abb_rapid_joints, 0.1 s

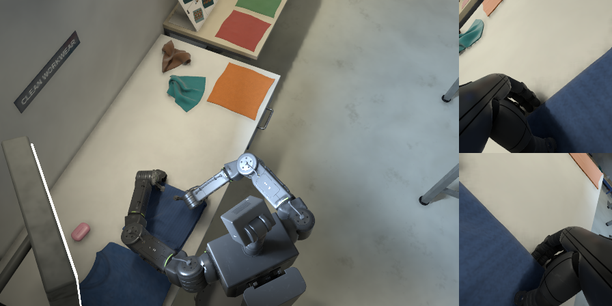R joints 85 -3 -121 85 67 -81 142, 463 43 820, -10 11 -99, 71 -69 -15, 46, tips 13 10 104, 18 69 105, 4 68 105, -11 69 102, -24 71 92. L joints 61 31 -73 63 78 -53 -22, 615 164 818, -10 12 -99, -66 74 15, 45, tips 13 -11 104, 18 -68 105, 4 -69 105, -11 -69 102, -23 -71 92. Torso joints 741. Base. Camera -262 283 2641, 43 -23 -87, -43 -90 3
T_ROB_R: MoveAbsJ [85.0,-3.2,-120.7,85.0,66.9,-80.7,142.1], vmax, fine, tool0;
T_ROB_R: g_MoveTo 45.7;
T_ROB_R: Set_thumb [12.6,10.3,104.3];
T_ROB_R: Set_index [17.5,68.6,105.4];
T_ROB_R: Set_middle [3.6,68.5,105.2];
T_ROB_R: Set_ring [-10.7,69.3,102.2];
T_ROB_R: Set_little [-23.6,70.5,92.2];
T_ROB_L: MoveAbsJ [60.8,30.9,-73.3,63.0,77.7,-52.9,-22.3], vmax, fine, tool0;
T_ROB_L: g_MoveTo 45.4;
T_ROB_L: Set_thumb [12.7,-10.7,104.0];
T_ROB_L: Set_index [17.7,-68.4,105.3];
T_ROB_L: Set_middle [3.6,-68.9,105.2];
T_ROB_L: Set_ring [-10.9,-69.4,102.4];
T_ROB_L: Set_little [-23.0,-70.8,91.9];
Set_torso [741.1];
Set_base [0.0,0.0,0.0];

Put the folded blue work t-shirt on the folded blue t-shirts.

T_ROB_R: MoveAbsJ [84.7,-3.4,-120.9,84.5,66.7,-80.6,142.0], vmax, fine, tool0;
T_ROB_R: g_MoveTo 45.9;
T_ROB_R: Set_thumb [12.8,10.2,104.3];
T_ROB_R: Set_index [17.9,68.8,105.4];
T_ROB_R: Set_middle [3.6,69.2,104.9];
T_ROB_R: Set_ring [-10.8,69.4,102.1];
T_ROB_R: Set_little [-23.2,70.8,91.7];
T_ROB_L: MoveAbsJ [60.6,30.8,-73.3,62.9,77.5,-52.6,-22.4], vmax, fine, tool0;
T_ROB_L: g_MoveTo 45.5;
T_ROB_L: Set_thumb [12.9,-10.9,104.0];
T_ROB_L: Set_index [17.7,-68.9,105.3];
T_ROB_L: Set_middle [3.6,-69.5,105.1];
T_ROB_L: Set_ring [-10.9,-69.0,102.3];
T_ROB_L: Set_little [-23.3,-71.1,91.9];
Set_base [0.1,0.0,0.0];
